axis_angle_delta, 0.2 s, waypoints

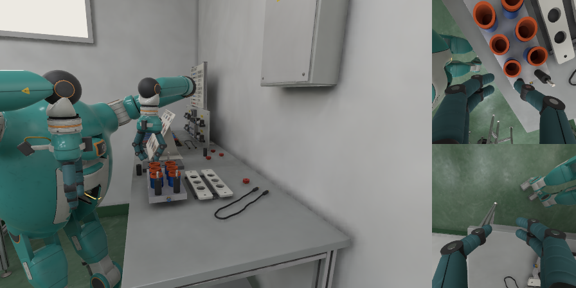R 389 -208 157, -2 1 -100, -81 59 2, 40, tips 0 -29 146, 12 28 147, -12 28 147. L 337 106 165, -3 -1 -100, 98 20 -3, 33, tips 0 26 145, 12 -24 147, -12 -24 147. Base. Camera 873 -506 390, -41 89 -22, 91 42 2

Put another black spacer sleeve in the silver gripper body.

right position: 0.0 0.0 -0.1; gripper: 4.0; thumb: 0.0 0.0 0.0; index: 0.0 0.0 0.0; middle: 0.0 0.0 0.0
left position: -1.1 -0.1 -0.1; rotation: -0.01 0.01 1.00 23.5; gripper: 3.3; thumb: 0.0 0.0 0.0; index: 0.0 0.0 0.0; middle: 0.0 0.0 0.0
base: 0.0 0.0 0.0
